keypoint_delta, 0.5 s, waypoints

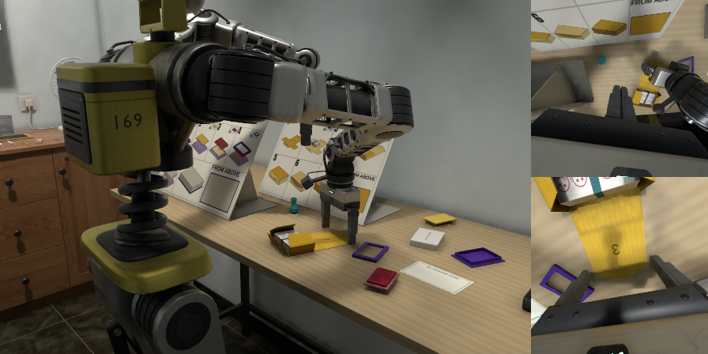R 179 442 1069, 0 100 0, -40 0 91, 108. L 106 236 1196, 0 100 0, 40 0 -92, 1. Base. Camera 461, 0 27 96, 100 1 0

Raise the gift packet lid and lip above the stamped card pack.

R501509500498500499500500500 L500500500502500496498500504 B500500500
